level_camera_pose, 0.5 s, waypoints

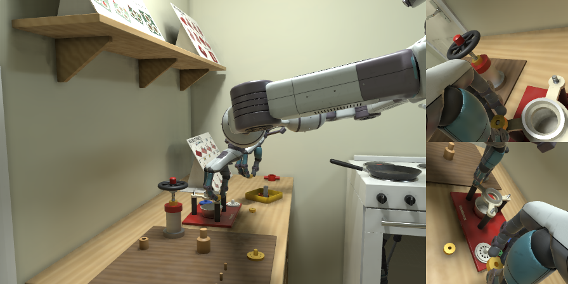R 157 312 1486, 0 100 0, -86 0 -51, 17, tips 21 39 153, 33 77 154, 8 75 154. L 14 341 1251, 0 100 0, 79 0 61, 20, tips 22 -36 154, 34 -76 156, 9 -77 155. Base. Camera 457, 0 12 99, 100 1 0
R539578621500600500414500449017t500500500i500500500m500500500 L504585563500600500579500561020t500500500i500500500m500500500 B500500500

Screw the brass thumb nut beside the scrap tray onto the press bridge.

R539578621500600500414500449002t501512497i499493497m501496498 L504585563500600500600500500003t501486496i499508496m499507497
